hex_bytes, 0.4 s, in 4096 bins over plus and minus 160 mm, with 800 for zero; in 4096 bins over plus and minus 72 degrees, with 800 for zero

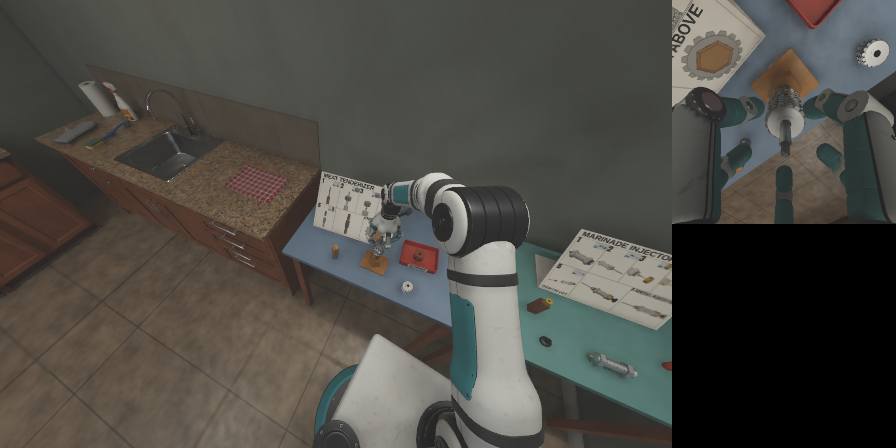R 191 765 525, 0 100 0, -51 0 -86, 68, tips 0 -42 146, 39 -13 146, 25 34 146, -25 34 146, -40 -12 146. Base. Camera 982, 0 79 62, 100 0 0

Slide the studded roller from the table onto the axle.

94686059F8057FE82B6C28007A18028597E380182B83C8067D583E8067B47E3807800800800
